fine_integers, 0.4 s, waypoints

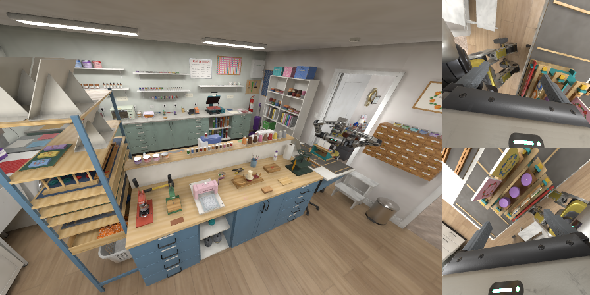R 290 -10 335, 16 -3 -99, -77 -63 -11, 110. L 210 197 256, -2 1 -100, 94 -34 -2, 110. Base. Camera 2900 254 1199, -62 -61 -49, -72 69 5
28981,-955,33462,-27811,13378,-2485,10983,20958,19680,25642,-25605,-17873,201,10976,0,0,0

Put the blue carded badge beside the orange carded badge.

28335,-826,34256,-28283,12625,-2804,11000,20968,19696,25654,-25585,-17883,238,11000,1,-7,-5
